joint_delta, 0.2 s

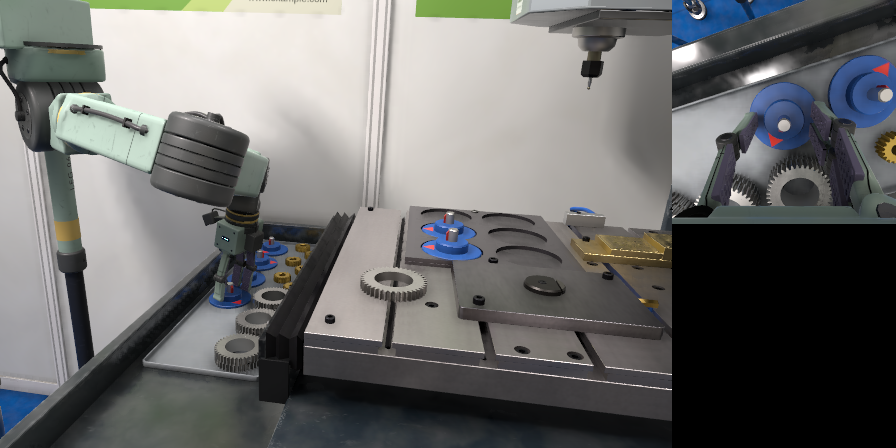R joints 37 89 -111 140 -97 72 -60, 430 172 674, -18 6 -98, 31 95 0, 59. Torso joints 603. Base. Camera 774 -747 1111, -14 95 -29, 99 16 4

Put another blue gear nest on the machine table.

R500500500500500500500475 B500500500
